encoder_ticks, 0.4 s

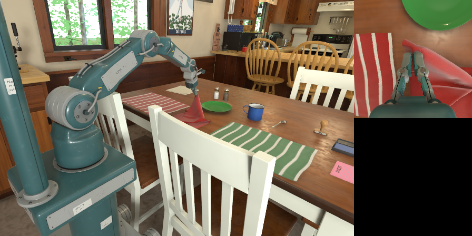R joints 84 56 59 0 35 13, 102 -758 882, 5 -49 -87, -99 9 -11, 2. Base. Camera -585 248 1232, 58 -71 -39, -77 -64 3
3001,2690,2721,2046,2446,2201,2,0,0,2048

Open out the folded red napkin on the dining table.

3011,2796,2629,2046,2293,2189,5,0,0,2048
